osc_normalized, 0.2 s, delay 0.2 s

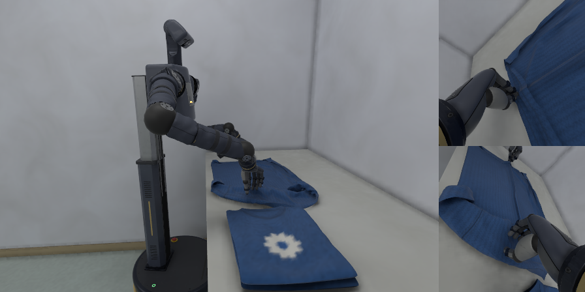R 412 -280 50, 1 3 -100, 33 94 3, 28, tips 15 25 124, 21 68 125, 4 69 125, -12 69 122, -27 71 109. L 413 258 31, 4 1 -100, -99 -16 -4, 0, tips 12 -43 123, 22 -48 125, 3 -50 126, -12 -47 122, -28 -49 110. Base. Camera 378 -1178 447, -9 97 -23, 100 9 -2

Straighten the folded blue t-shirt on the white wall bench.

[-0.006, 0.009, -0.079, 0.000, -0.006, 0.001, 0.42, 0.000, 0.000, 0.000, 0.000, 0.000, 0.000, 0.000, -0.007, 0.000, 0.000, 0.000, 0.000, 0.000, 0.000, 0.000, 0.000, 0.000, 0.000, 0.000, 0.000, 0.000, 1.00, 0.000, 0.000, 0.000, 0.000, 0.000, 0.000, 0.000, 0.000, 0.000, 0.000, 0.000, 0.000, 0.000, 0.000, 0.000, 0.000, 0.000, 0.000]
